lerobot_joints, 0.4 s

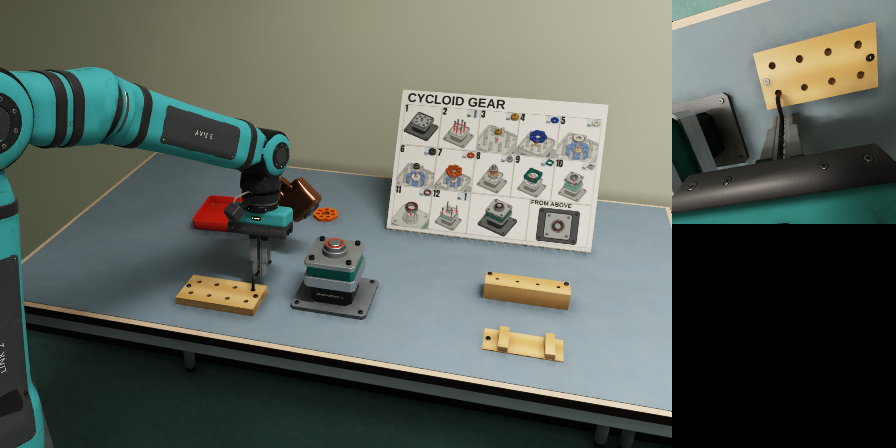R joints 25 5 115 -4 72 -17, 556 -246 37, -20 2 -98, 10 99 0, 4. Camera -499 -557 749, 86 14 -49, 15 -99 -1
{"j1.pos": 24.9, "j2.pos": 4.6, "j3.pos": 114.7, "j4.pos": -4.1, "j5.pos": 71.7, "j6.pos": -17.3, "grip.pos": 4}

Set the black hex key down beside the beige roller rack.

{"j1.pos": 24.9, "j2.pos": 4.8, "j3.pos": 114.7, "j4.pos": -4.2, "j5.pos": 71.6, "j6.pos": -17.3, "grip.pos": 0}
